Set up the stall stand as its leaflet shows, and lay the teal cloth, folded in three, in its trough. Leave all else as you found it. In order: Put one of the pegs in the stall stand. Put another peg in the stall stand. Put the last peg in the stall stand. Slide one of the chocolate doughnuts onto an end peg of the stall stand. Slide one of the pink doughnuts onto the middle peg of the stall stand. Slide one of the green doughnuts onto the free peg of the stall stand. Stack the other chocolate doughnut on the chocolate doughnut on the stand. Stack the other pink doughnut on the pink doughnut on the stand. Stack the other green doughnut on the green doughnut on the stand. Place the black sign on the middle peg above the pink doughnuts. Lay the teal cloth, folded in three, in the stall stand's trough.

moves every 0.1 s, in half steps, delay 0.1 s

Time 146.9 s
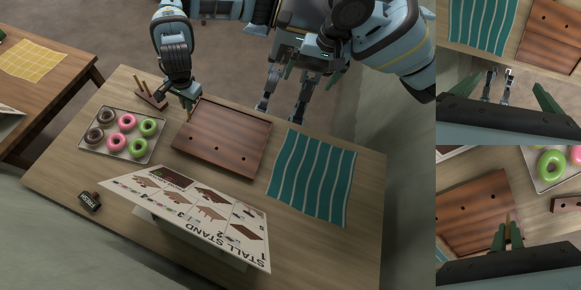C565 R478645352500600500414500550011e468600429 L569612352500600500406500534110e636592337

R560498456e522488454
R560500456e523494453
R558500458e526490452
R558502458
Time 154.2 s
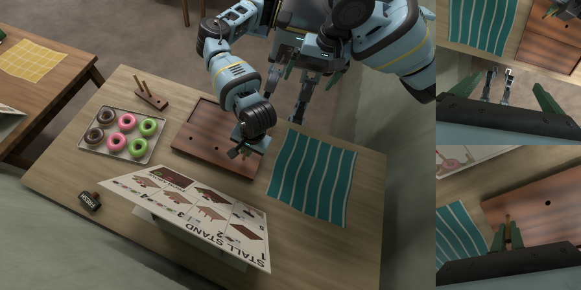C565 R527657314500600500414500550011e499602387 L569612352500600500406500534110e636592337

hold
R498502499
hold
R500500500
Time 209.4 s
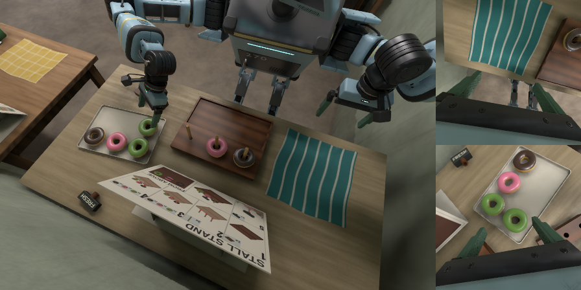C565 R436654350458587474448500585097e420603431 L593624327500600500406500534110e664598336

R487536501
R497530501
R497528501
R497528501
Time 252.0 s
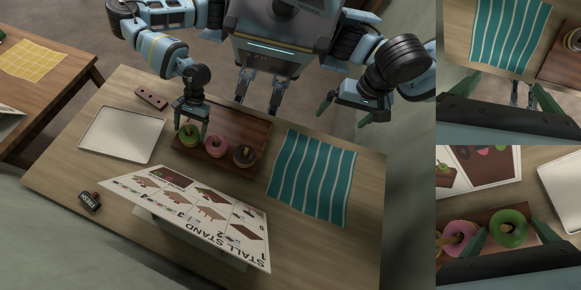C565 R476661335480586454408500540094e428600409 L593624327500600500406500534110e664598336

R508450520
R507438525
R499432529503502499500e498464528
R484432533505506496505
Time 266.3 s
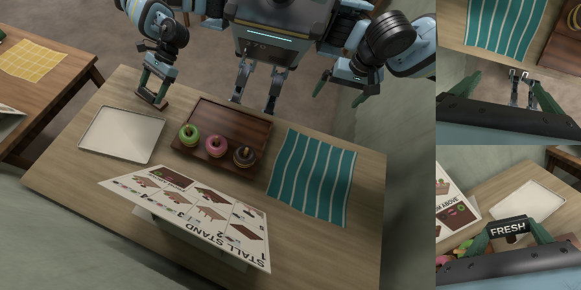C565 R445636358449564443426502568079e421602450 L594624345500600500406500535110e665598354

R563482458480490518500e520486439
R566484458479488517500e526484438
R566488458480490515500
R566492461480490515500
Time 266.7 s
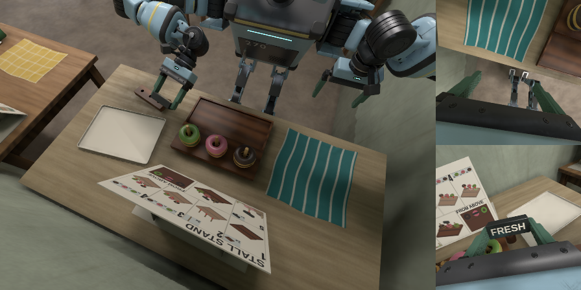C565 R459632349447548430421502562079e426599435 L594624345500600500406500535110e665598354

R567496459478488514500
R569500460478488514500e538502434
R568500462478488514500e542504436
R568498462478488514500e545506439
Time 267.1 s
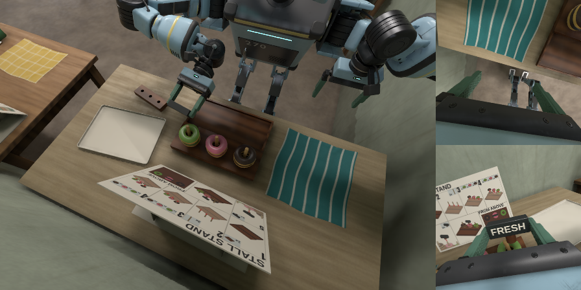C565 R474631340449529419416503554079e433600421 L594624345500600500406500535110e665598354

R569500463478488514500e545506441
R568498465478488514500e549512444
R569500463478488511500e552512446
R567502463479488512500
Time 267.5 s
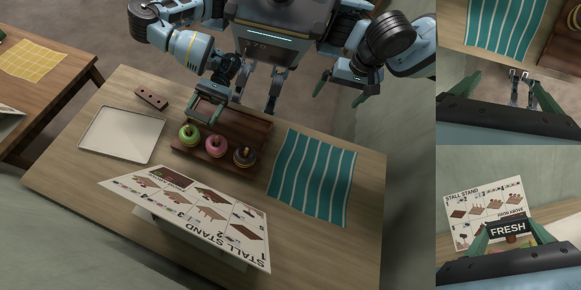C565 R489631332454510412411502546079e443602407 L594624345500600500406500535110e665598354

R560510466482490512500
R547518471484492509500
R528524481491494506500e528516478
R511524491e515508489
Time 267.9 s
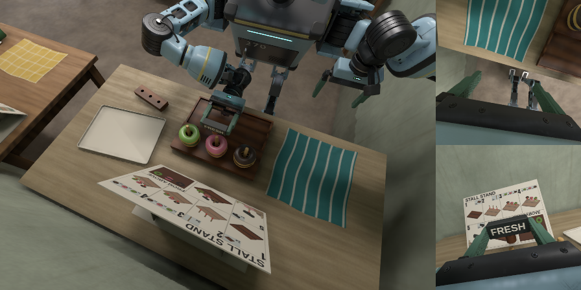C565 R501634325460495408408501540079e454606398 L594624345500600500406500535110e665598354

R504514498499498502500
R500506500
hold
hold
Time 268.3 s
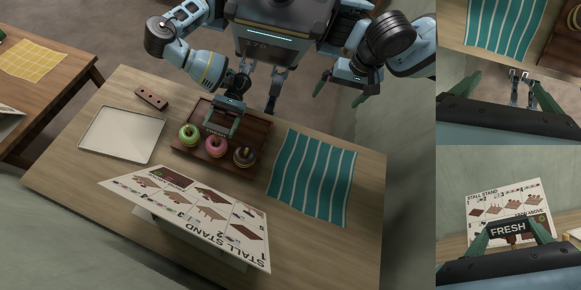C565 R502636324461494408408500539079e456607396 L594624345500600500406500535110e665598354

R500500500
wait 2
R498502499
R498504499
R498506499
R498508499
R499510497
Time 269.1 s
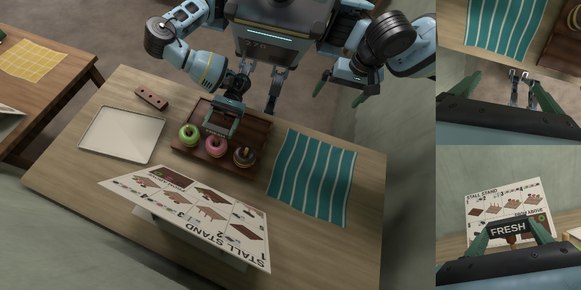C565 R501637324461494408408500539079e456608396 L594624345500600500406500535110e665598354

R501510498
R501510498
R500510500
R500512500
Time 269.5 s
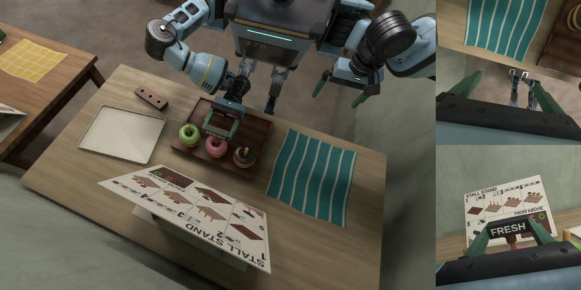C565 R501639323461494408408500539079e456610396 L594624345500600500406500535110e665598354

R500512500
R500512500
R500512500
R499510502
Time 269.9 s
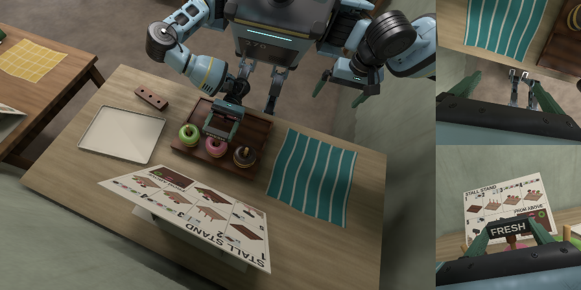C565 R502642323461494408408500539079e456612395 L594624345500600500406500535110e665598354

R497508501
R498506499
R500506500e504500498
Re504498498
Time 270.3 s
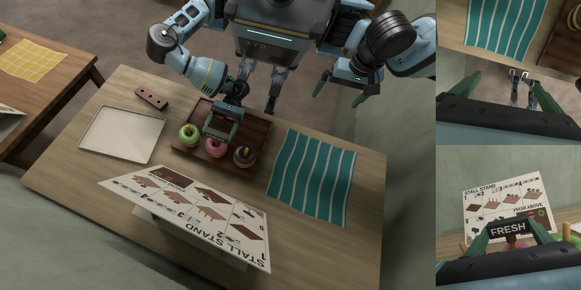C565 R501643323461494408408500539079e456613395 L594624345500600500406500535110e665598354

R500506500
hold
hold
R500504500
R500502500501500498521
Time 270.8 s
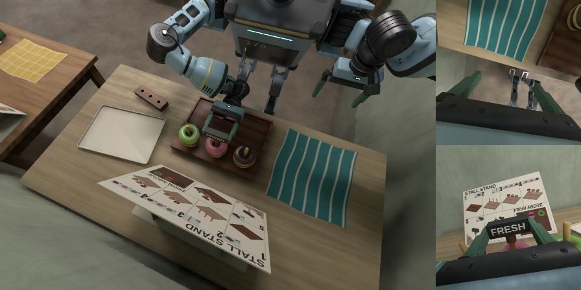C565 R501643323461493408408500539079e457612395 L594624345500600500406500535110e665598354

hold
hold
hold
hold
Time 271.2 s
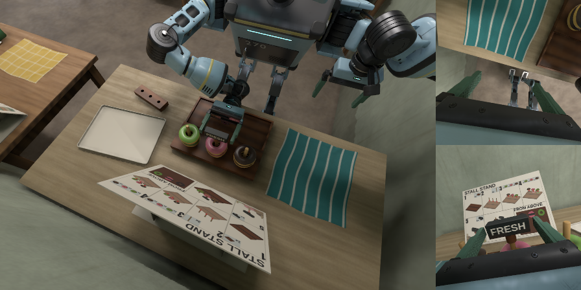C565 R501644323461494408408501539100e457613395 L594624345500600500406500535110e665598354

hold
R502494508
R506488516
R509480526
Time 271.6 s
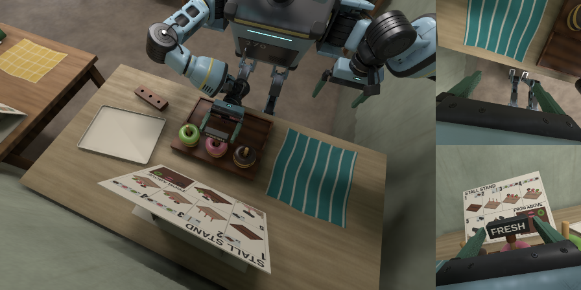C565 R502643325461494408408501539100e456612395 L594624345500600500406500535110e665598354

R516474533502500501503e506480499
R520472538506500499500e502476501
R524474536513498495493e503478502
R521482526520496492500
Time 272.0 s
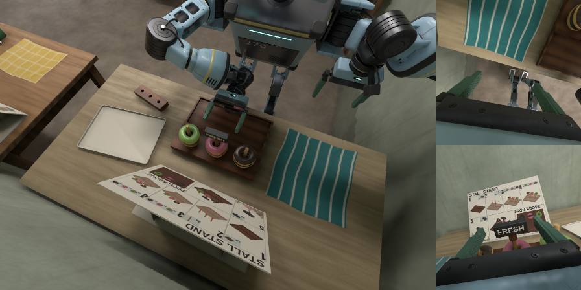C565 R505637332462497408408500538103e456609396 L594624345500600500406500535110e665598354

R517492514526496491493
R516496509528496491493
R517500507528494491493
R517498507527494489500e490484510 Le498500499
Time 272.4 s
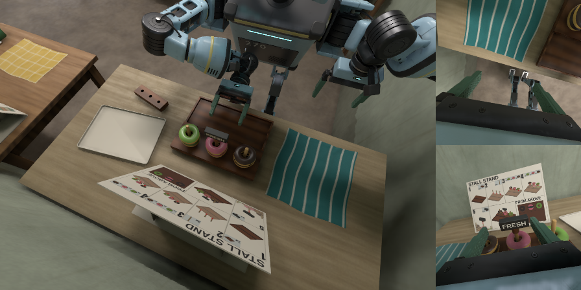C565 R509636335465518408406499535085e455606397 L594624345500600500406500535110e665598354

R516498509527494489497
R514498507527494489500
R513498506523494492500
R509498504517496493500
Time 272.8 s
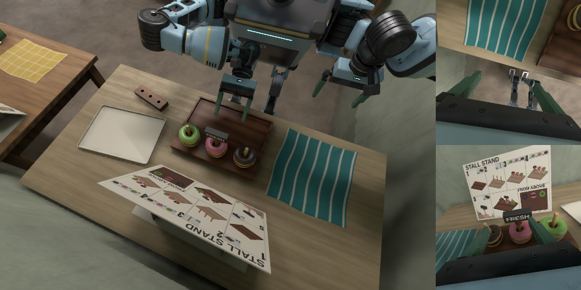C565 R513635337472541413405500530082e453603399 L594624345500600500406500535110e665598354

R507500505513498495500
hold
R502500501503500499503
R500500500
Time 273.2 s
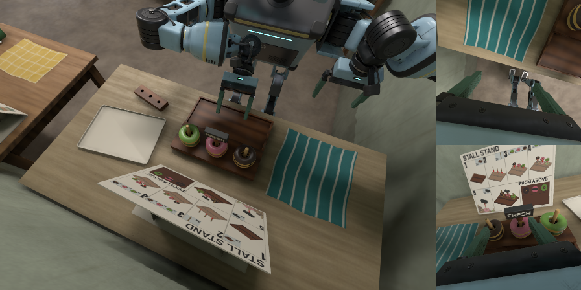C565 R514635338474547415404501529082e452602400 L594624345500600500406500535110e665598354

R501500498500500500495
hold
R500500500
hold
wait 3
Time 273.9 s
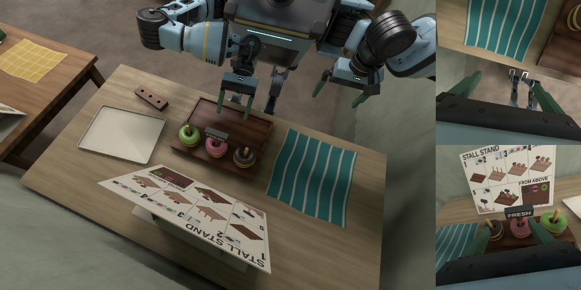C565 R514635338474547416404501530080e452602399 L594624345500600500406500535110e665598354

R498500499
hold
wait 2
R500496500e498510499 L500496500e498506496
R500482500499500502500e496540495 L500484500e489514488
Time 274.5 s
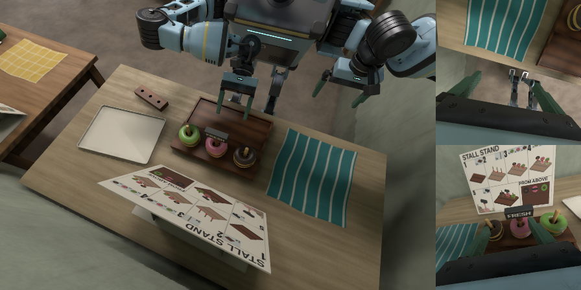C565 R514635338474547416404501530080e452602400 L594624345500600500406500535110e665598354

R500466500e499558494 L500468500e483510483
R500454500e505554496 L499454502e487486491
R500444500e513542499 L499446502497500501500e493462500
R500448500e514528500 L502448501e498454503
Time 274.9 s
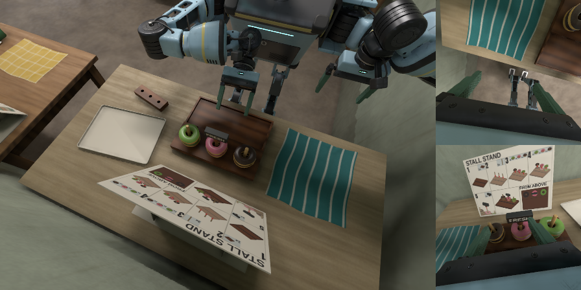C565 R514628338474547415404500529080e453612399 L594617346499600500406499535110e662598352

R500454500497500501500e515514503 L500454500500500500500e499454504
R501458498e517510504 L498460499e499456504
R500458500e518510505 L500458500e499458504
R500460500e523514506 L500458500e501458506
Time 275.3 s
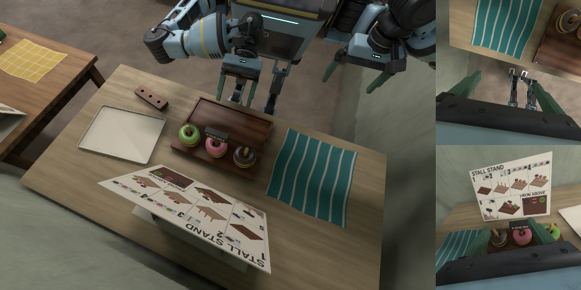C565 R514616338474546415404500529080e457617399 L594605346499600499406500535110e662586353

R500466500500500500500e529522508 L500464500e501462506
R498480499e530530513 L498478499e503468507
R499494497501500498500e530540513 L499494497503500499500e502482504
R500502500e520530506
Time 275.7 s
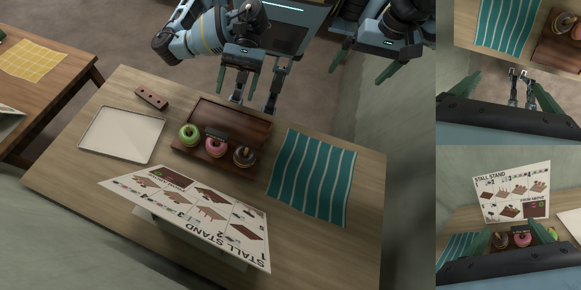C565 R514609338474546415404500529080e461621401 L594599346499600500406500535110e662580354

L500502500500500500500
R500498500
hold
hold
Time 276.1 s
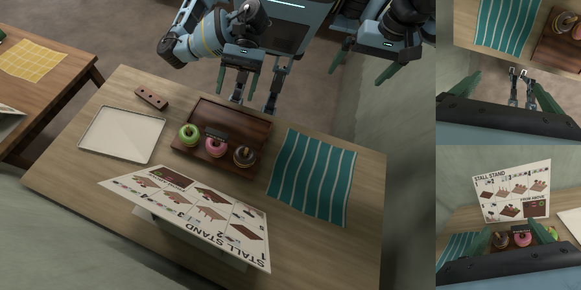C565 R514610338475547415404501529080e464625402 L594600345500600501406499535110e662580354

Re487472498
Re471444497
R500498500e468434497
Re472434498
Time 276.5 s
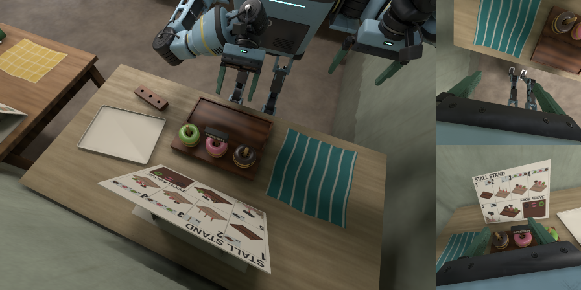C565 R514610338474546415404501529080e461619402 L594599345500600500406499535110e662579354

Re473430501
Re480430501
Re483430503
Re488428504
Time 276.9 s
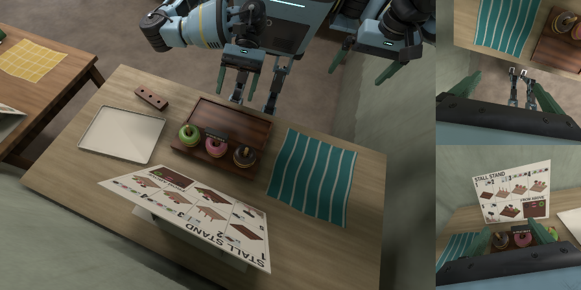C565 R514610338474546415404501530080e455604402 L594599345500600500406499535110e662579354

Re492426504
R500500500502500501500e491434506
R500498500e501458503
Re499486502
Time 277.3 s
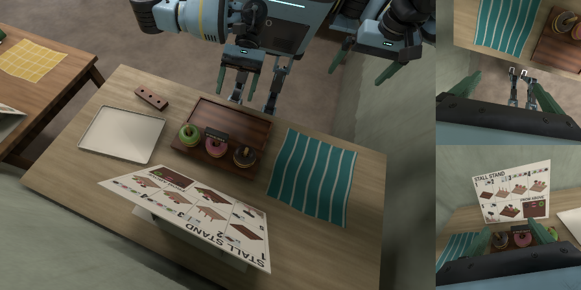C565 R514610338474546415404500530080e453589403 L594599345500600500406500535110e662580354

hold
hold
B502499502
B509497511
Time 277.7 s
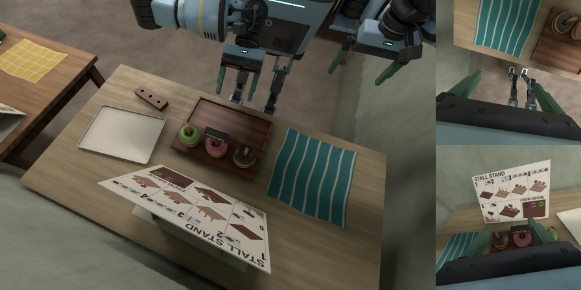C565 R514610337474547415404500529080e453587403 L594599345500600500406499535110e662579354

B522493528
B536490545
B547488557
R497504493 B552487562
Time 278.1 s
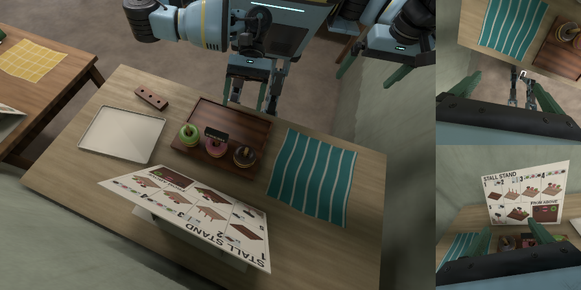C565 R520609324483547413402500520080e452587387 L599599340499600500403500525110e665579355

B551486562
B544488555
B534491543
B521494527
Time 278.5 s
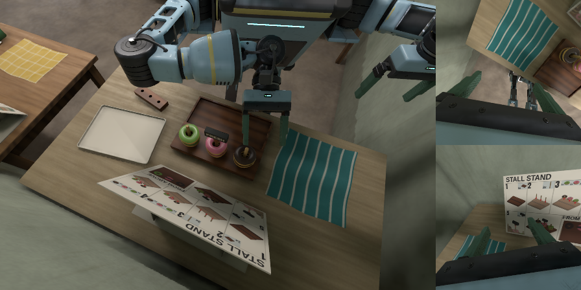C565 R533610298498547412400500502080e456587348 L608599328500600500400500507110e671579355

L504498505
hold
hold
hold
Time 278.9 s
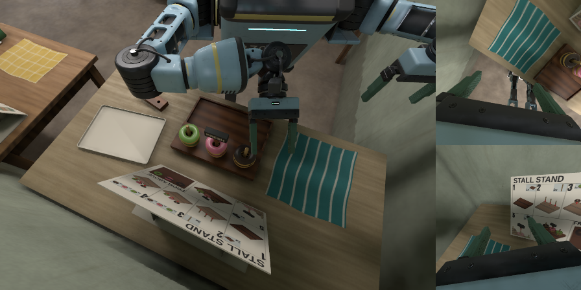C565 R536610295501547412400500499080e458587338 L610599327499600500400499504110e672579356

hold
hold
hold
hold
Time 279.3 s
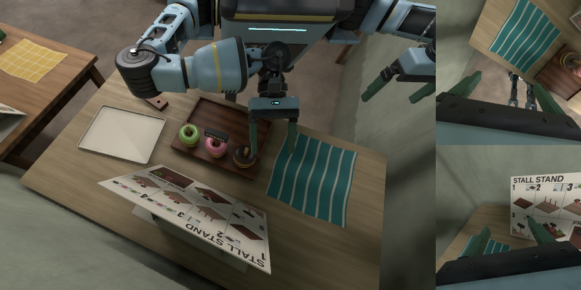C565 R536610295501547412400500499080e458587338 L610599327500600500400500504110e672579356

hold
hold
R504506498503496502503 L498508492500496500497
R507512497508492503496 L498516482500490500492e498498499
